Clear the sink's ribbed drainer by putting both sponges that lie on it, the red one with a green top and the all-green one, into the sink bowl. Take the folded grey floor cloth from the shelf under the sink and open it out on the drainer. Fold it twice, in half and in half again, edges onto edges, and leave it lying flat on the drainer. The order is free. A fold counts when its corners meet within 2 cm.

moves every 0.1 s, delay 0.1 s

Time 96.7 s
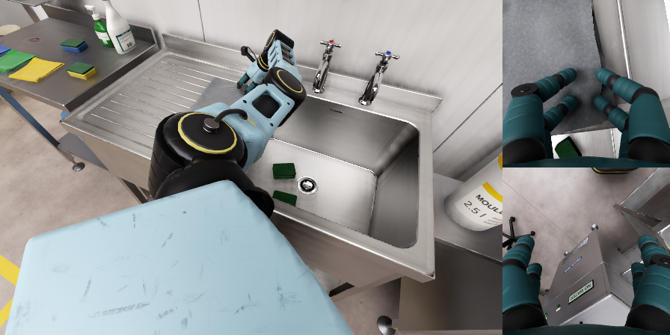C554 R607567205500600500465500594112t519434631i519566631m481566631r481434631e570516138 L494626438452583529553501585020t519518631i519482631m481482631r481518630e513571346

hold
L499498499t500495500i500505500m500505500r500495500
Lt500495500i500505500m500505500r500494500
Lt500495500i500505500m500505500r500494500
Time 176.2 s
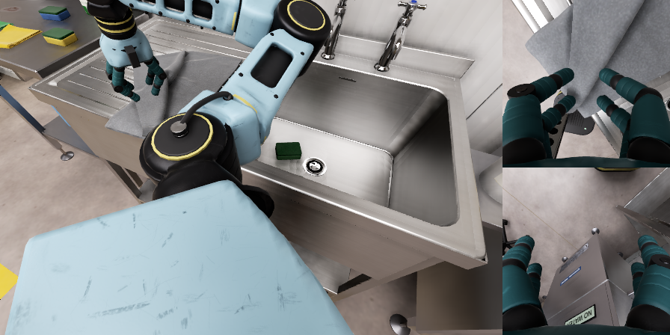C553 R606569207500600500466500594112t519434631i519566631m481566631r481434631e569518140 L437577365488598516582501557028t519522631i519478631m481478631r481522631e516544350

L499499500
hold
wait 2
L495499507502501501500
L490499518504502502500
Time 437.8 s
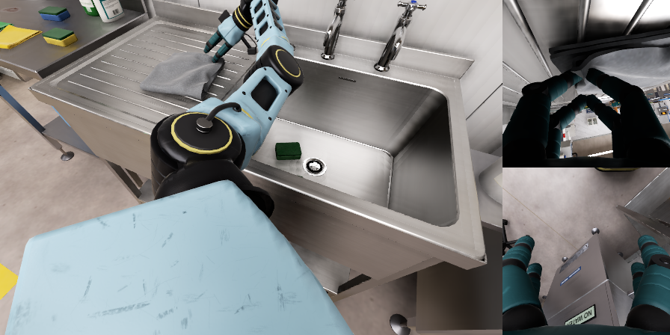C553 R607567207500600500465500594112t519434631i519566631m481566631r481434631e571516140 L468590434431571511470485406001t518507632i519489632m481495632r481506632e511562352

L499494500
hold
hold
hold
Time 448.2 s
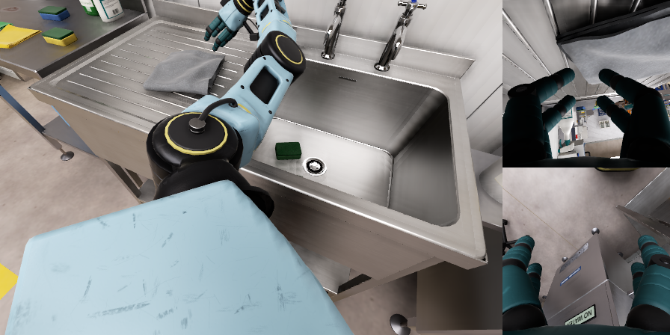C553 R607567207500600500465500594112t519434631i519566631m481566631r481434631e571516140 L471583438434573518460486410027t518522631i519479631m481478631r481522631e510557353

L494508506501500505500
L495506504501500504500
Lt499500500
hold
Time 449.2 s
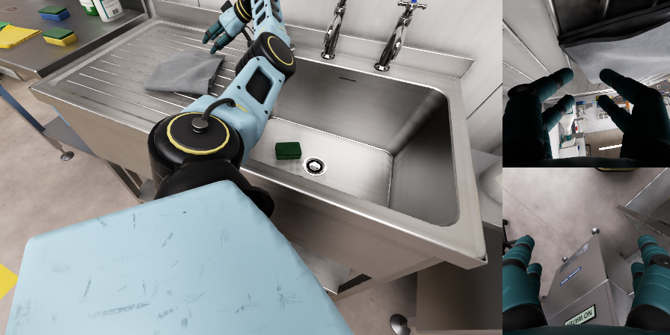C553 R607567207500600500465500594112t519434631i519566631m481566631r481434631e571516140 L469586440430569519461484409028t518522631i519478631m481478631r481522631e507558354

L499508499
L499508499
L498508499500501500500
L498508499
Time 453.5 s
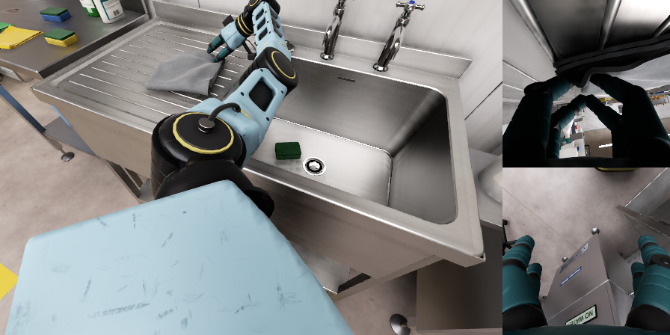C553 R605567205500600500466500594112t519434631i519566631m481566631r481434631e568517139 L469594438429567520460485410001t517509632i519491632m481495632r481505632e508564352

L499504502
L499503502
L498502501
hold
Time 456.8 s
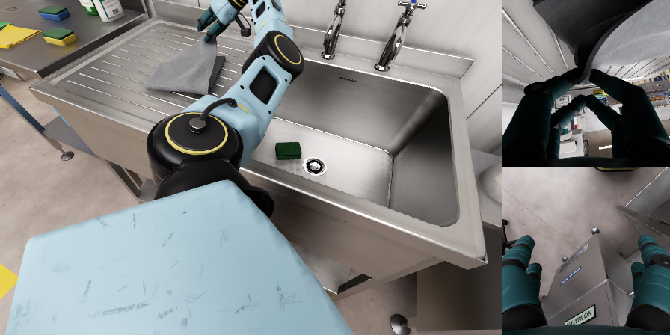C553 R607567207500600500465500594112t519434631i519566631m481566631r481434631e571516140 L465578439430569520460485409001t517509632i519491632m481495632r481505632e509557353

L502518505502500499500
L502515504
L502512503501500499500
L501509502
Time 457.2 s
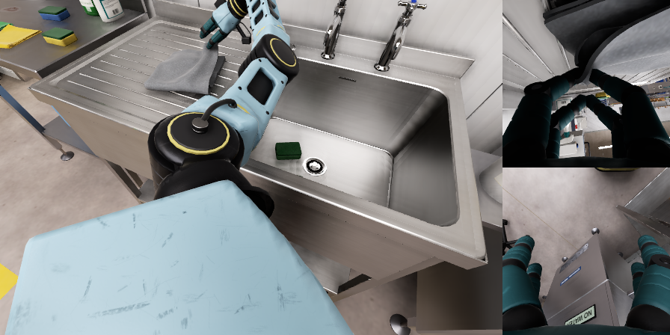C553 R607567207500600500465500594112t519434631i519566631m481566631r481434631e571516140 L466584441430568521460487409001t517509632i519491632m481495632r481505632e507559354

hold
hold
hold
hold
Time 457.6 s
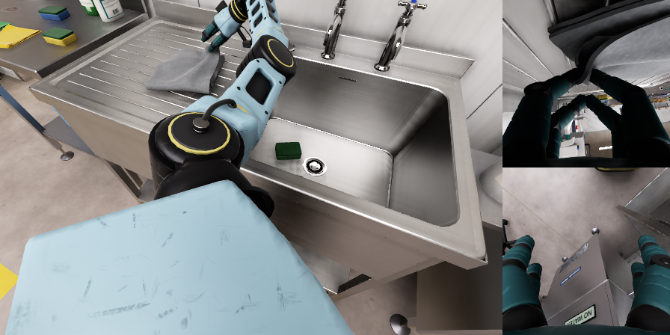C553 R608567207500600500465500594112t519434631i519566631m481566631r481434631e571516140 L466586441431569522460488409001t517508632i519491632m481495632r481505632e507559354

L499501499
L499504500
L499507500
L499510501
L499510500500500499500
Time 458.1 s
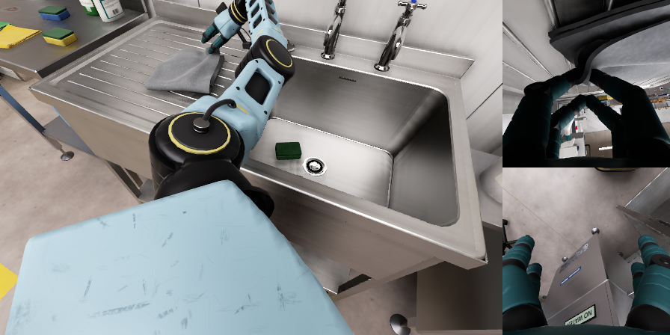C553 R607567207500600500465500594112t519434631i519566631m481566631r481434631e571516140 L466588442431569522460488409001t517508632i519491632m481495632r481505632e506559354

L499508500
L499505500
hold
hold
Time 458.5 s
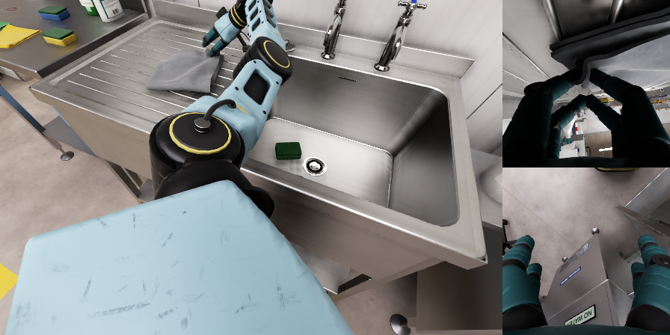C553 R608567207500600500465500594112t519434631i519566631m481566631r481434631e571516140 L466590442431569521460488409001t517508632i519491632m481495632r481505632e505560354

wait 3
Lt501491495i500516492m500513493r500488493
Lt501503498i500500497m500497498r500503498
Lt501511499i500490498m500486499r500514499
L500499498t501512500i500488499m500485500r500515500
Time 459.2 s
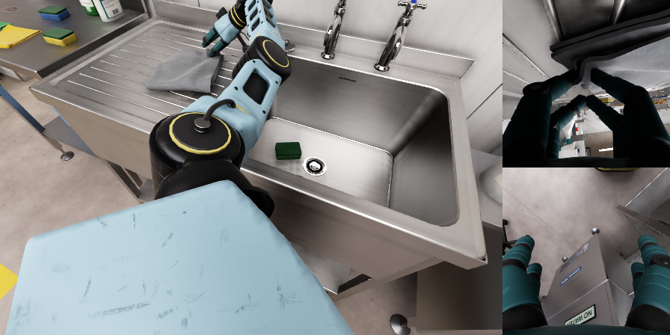C553 R608567207500600500465500594112t519434631i519566631m481566631r481434631e571516140 L466591442431569521459488409007t518513630i519489631m481491630r481509630e505560354

Lt501510501i500488500
Lt500504500i500494500
Li500498500
Lt500501500i500499500m500498500r500502500
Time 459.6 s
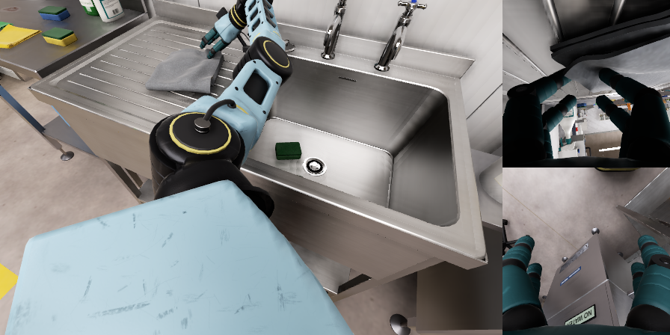C553 R608567207500600500465500594112t519434631i519566631m481566631r481434631e571516140 L466591442431569521460488409027t519521631i519478631m481479631r481521631e505560354

L500498499
L500496499501500500500t500504500i500497500m500496500r500504500
L502492499i500497500
L504489499502499500500t500505500i500494500m500494500r500506500
L507487499502499499500t500505500i500494500m500494500r500505500
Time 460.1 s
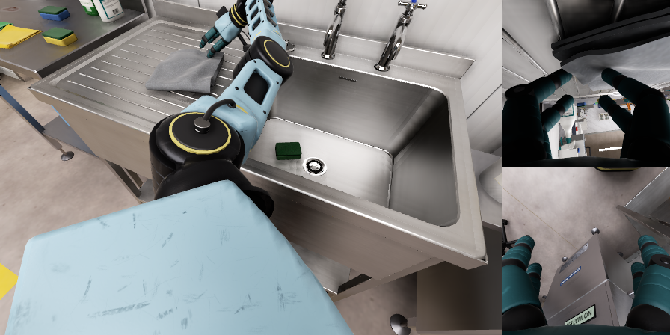C553 R608567207500600500465500594112t519434631i519566631m481566631r481434631e571516140 L467589442431569522460489409034t519526631i519475631m481475631r481525631e506559354

L510487497502499499500t500505500i500494500m500494500r500506500
L515489494502499498500t500506500i500494500m500493500r500506500
L519492491501499498500t500505500i500495500r500506500
L521495489501499497500t500507500i500492500m500492500r500508500
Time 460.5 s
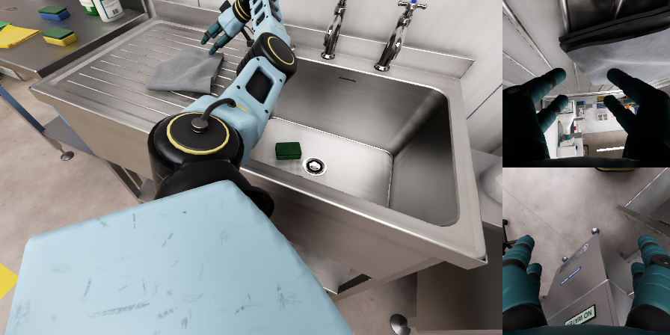C554 R606568204500600500466500594112t519434631i519566631m481566631r481434631e569518137 L470587439432570523460491409048t519532631i519468631m481468631r481532631e508559350

L520496489501499497500
L516497490t500504500
L511497492501499498500
L506498495
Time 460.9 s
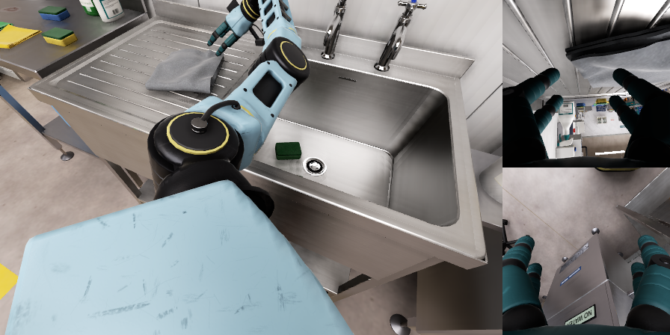C553 R607567207500600500465500594112t519434631i519566631m481566631r481434631e571516140 L476585439434571523461493408059t519538631i519462631m481462631r481538631e514559351

hold
L501499498
hold
hold
hold
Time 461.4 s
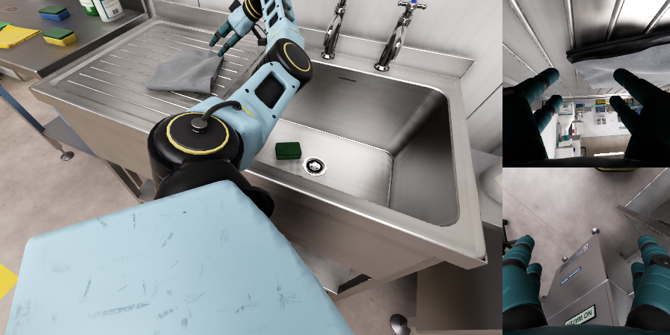C553 R607567207500600500465500594112t519434631i519566631m481566631r481434631e571516140 L477585438434572523461494408059t519538631i519462631m481462631r481538631e515559351

L499497497499500498500t500501500i500499500m500499500r500501500
L499494495499500496500t500504500i500496500m500496500r500504500
L498488491497501491500
L497482488496501487500t500505500i500495500m500495500r500505500
L497477484494502483500t500505500i500495500m500495500r500505500
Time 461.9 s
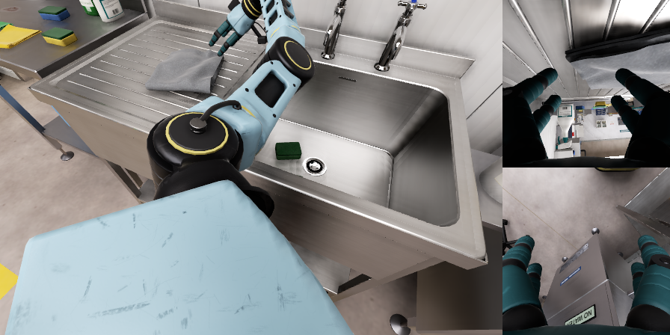C553 R607567207500600500465500594112t519434631i519566631m481566631r481434631e571516140 L477583437438576522461494408066t519541631i519459631m481459631r481541631e516557350

L496475482493502481500t500505500i500494500m500494500r500506500
L496473481493502479500t500505500i500494500m500494500r500506500
L496473482493502479500t500505500i500494500m500494500r500506500
L496474482493502479500t500506500i500493500m500493500r500507500
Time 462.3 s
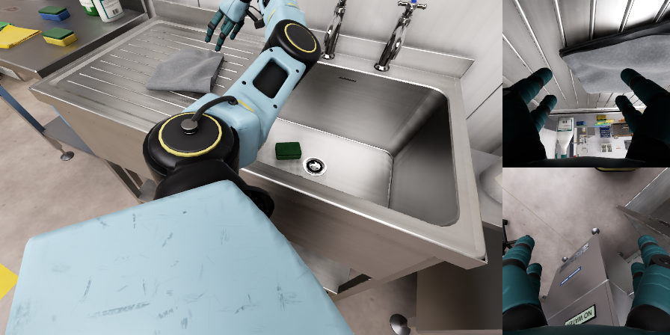C553 R607567207500600500465500594112t519434631i519566631m481566631r481434631e571516140 L477576432456588517458496410078t519548631i519453631m481453631r481547631e515548351

L496477484493502481500i500495500
L497482486495501485500
L498487490496501489500
L499492494
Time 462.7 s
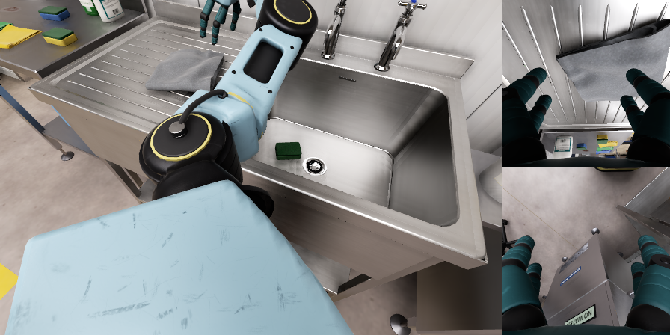C553 R605567204500600500466500594112t519434631i519566631m481566631r481434631e568517137 L476570426474596512455499411089t519552631i519447631m481447631r481553631e511540350

L499495496
hold
hold
hold
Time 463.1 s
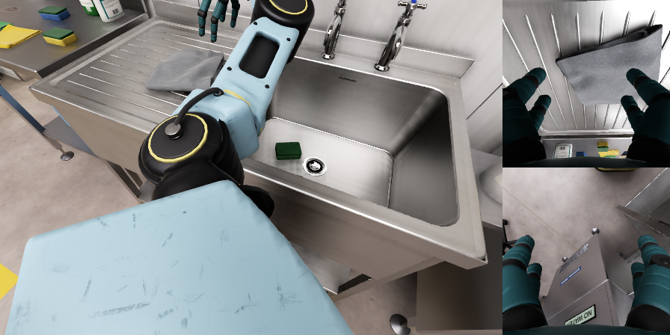C553 R605567204500600500466500594112t519434631i519566631m481566631r481434631e568517137 L476568425478597510454499411089t519553631i519447631m481447631r481553631e510539350

L496499500501502501500t500499500i500501500
L492499502502505501500t500496501i500506501m500505501r500495501
L485499505503510503500t500495500i500505500m500504500r500496500
L478499508504515504500i500505500m500509500r500491500
L472500510505519506500t500496499i500504499m500508499r500492499
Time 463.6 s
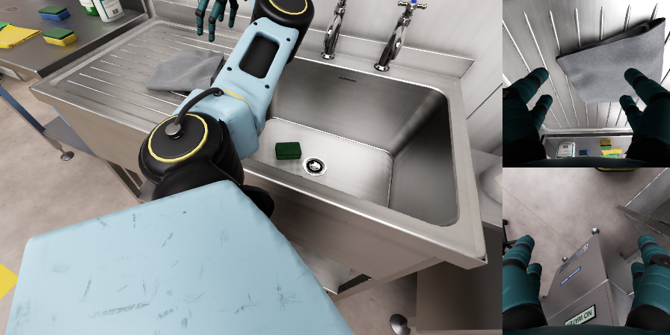C553 R608567207500600500465500594112t519434631i519566631m481566631r481434631e571516140 L474568428477596513449500414080t519548631i519452631m481450632r481550632e511539352

L468500511506521506500t500491500i500509500m500508500r500492500
L467501512507522507500t500497500i500504500m500502500r500498500e497508502
L466502512507523507500t500493500i500511500m500509500r500491500e495508503
L466503512507523507500t500491500i500509500m500510500r500491500e494507503
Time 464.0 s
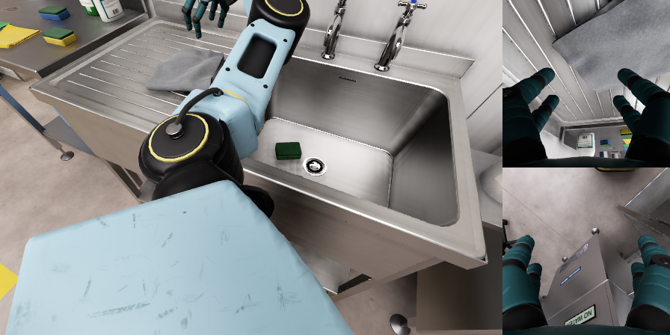C553 R608567207500600500465500594112t519434631i519566631m481566631r481434631e571516140 L464568432475594525431501427068t519542631i519458631m481458631r481542632e509541353

L467505512508523506500t500493500i500506500m500506500r500494500e492505505
L467507512509522503500t500494499i500508499m500507499r500493499
L468509511509522500500t500496500i500505500m500505500
L468512511510522498500t500495500i500505500m500505500r500495500
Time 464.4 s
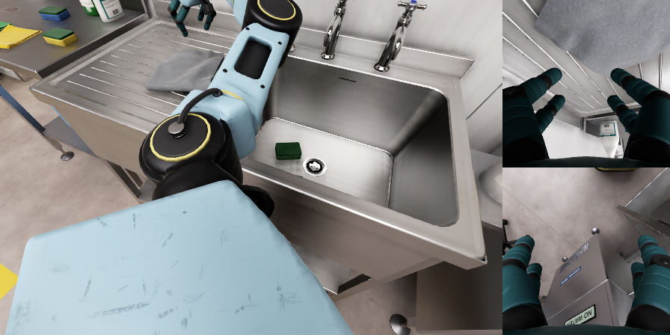C553 R608567207500600500465500594112t519434631i519566631m481566631r481434631e571516140 L454571436478590538415502447049t519533631i519467631m481467631r481533631e506542354

L468514511510522497500t500495500i500505500m500505500r500495500
L468515512510523496500t500495500m500504500r500496500
L469517512510523496500i500506499m500506499r500494499
L470517512510522496500t500496500i500504500m500504500r500496500
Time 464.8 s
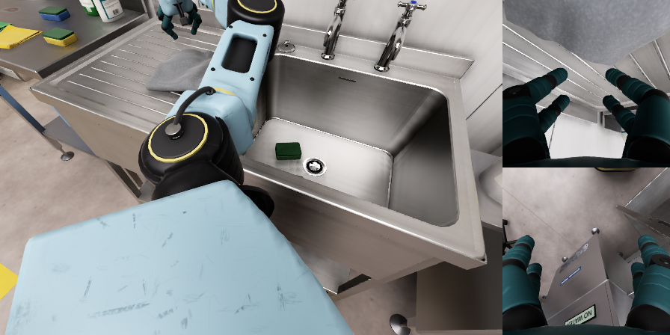C553 R606569207500600500466500594112t519434631i519566631m481566631r481434631e569518140 L444577441492586550405509470038t519527631i519473631m481472631r481528631e495543357

L472516511509520496500i500505499m500506499r500495499
L477513509508516496500t500492498i500512497m500513497r500488497
L484509506506512497500t500498500i500503500m500504500r500496500
L491505503t500501501i500497501m500497501r500502501
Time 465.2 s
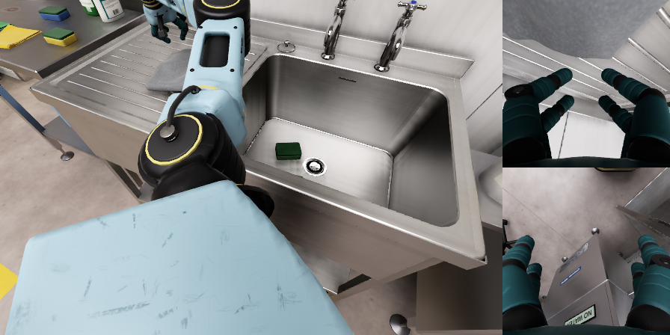C553 R606569207500600500466500594112t519434631i519566631m481566631r481434631e570518140 L436582445507581558401515491024t519521630i519481629m481481630r481519629e483543358

hold
Lr500504501
hold
hold
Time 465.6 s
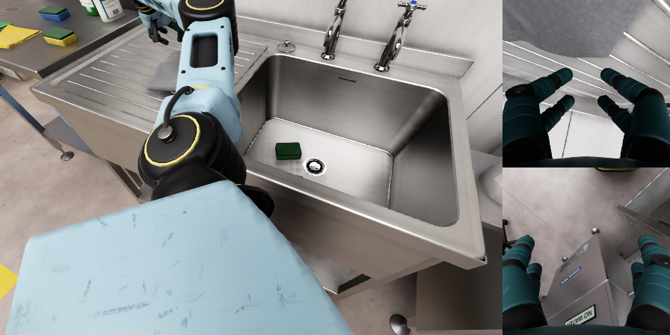C553 R606569207500600500466500594112t519434631i519566631m481566631r481434631e570518140 L435583446510580559401516496031t519524631i519476631m481477631r481523631e482544358

L501498496499503500500t500499500i500501500m500501500r500499500
L505497492498506501500t500495499i500506499m500507499r500494499
L511495486496511503500t500499500i500500501m500501500r500499500
L517494481494515505500t500495499i500506499m500507499r500494499
L520493476492519506500t500498500i500502500m500501500r500499500
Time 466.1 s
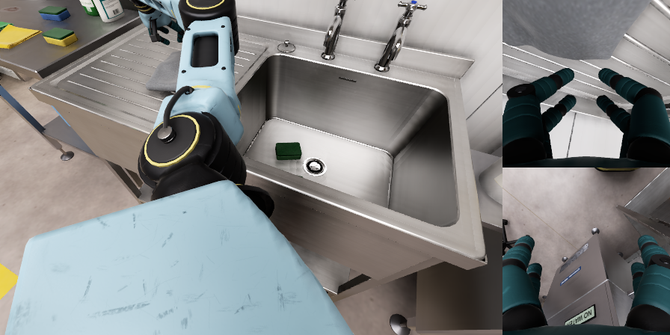C553 R606569207500600500466500594112t519434631i519566631m481566631r481434631e570518140 L437583444513582556401514503026t519521631i519479631m481480631r481521631e484543358

L523492473490521506500t500496499i500507499m500507499r500494499
L523492472490522506500t500501500i500499500m500499500r500501500
L522492472490523507500t500498501i500502501m500501501r500498501
L520494473490523507500t500498499i500503499m500503499r500497499
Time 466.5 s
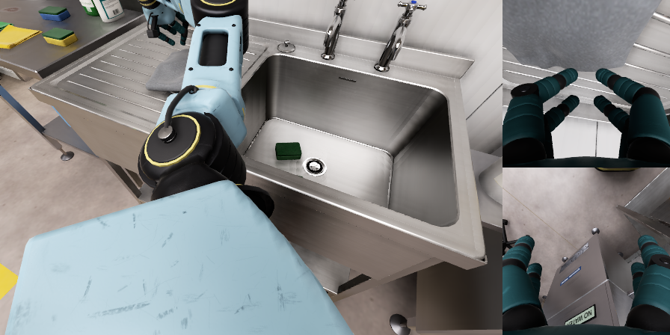C553 R606569207500600500466500594112t519434631i519566631m481566631r481434631e569518140 L444581436518587545403508523020t519519630i519482630m481483630r481518630e488541358

L518495474490524507500t500498501i500501501m500501501r500499501
L514496478491524507500t500496499i500506498m500507498r500494498
L510497481493524508500t500501501i500499501m500499501r500501501e503505501
L507497484494524508500t500501501r500501501
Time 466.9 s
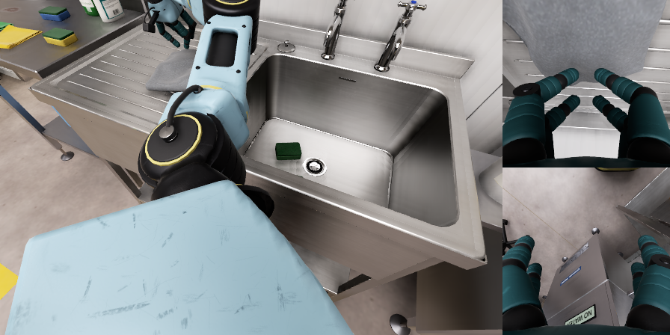C553 R606569207500600500466500594112t519434631i519566631m481566631r481434631e569518140 L449579428520593531411504546013t519515631i519486630m481487630r481514630e491541357

L506498485495524508500t500501500
L506498486495524508500
L505498486495524508500t500499500i500501500m500501500r500499500e504496499
L504498487495524508500t500495499i500507498m500507498r500493498e504492498
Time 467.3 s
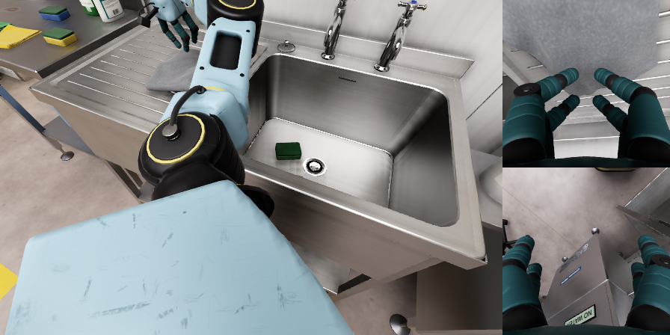C553 R606569207500600500466500594112t519434631i519566631m481566631r481434631e569518140 L451579423518596521426499567016t519516631i519484631m481484631r481516631e492542357

L504499487495524508500t500498500i500502500m500502500r500498500e506489497
L503499487496524508500t500496499i500507498m500507498r500493498
L503499488496524508500t500501501i500499501m500498501r500501501
L502499490496524508500e507495498
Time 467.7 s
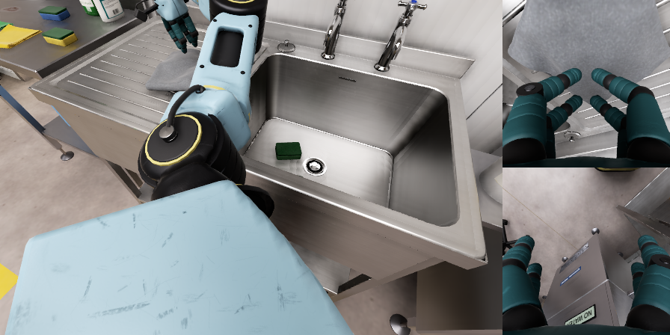C553 R606569207500600500466500594112t519434631i519566631m481566631r481434631e569518140 L453579420514598512446497584007t519512630i519489630m481489630r481511630e494540357

L502500492495524508500i500497501r500503501e506495497
L502500494495524508500
L502501495496524508500m500499500
L502501497496524509500
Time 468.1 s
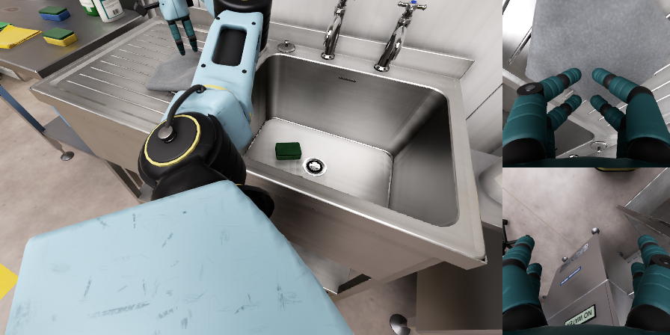C553 R606569207500600500466500594112t519434631i519566631m481566631r481434631e569518140 L453579417508600504470498595011t519514631i519486631m481486631r481514631e496539356

L502501499497524509500
L502501502499524510500
L501502504501523510500
L501503507502523510500
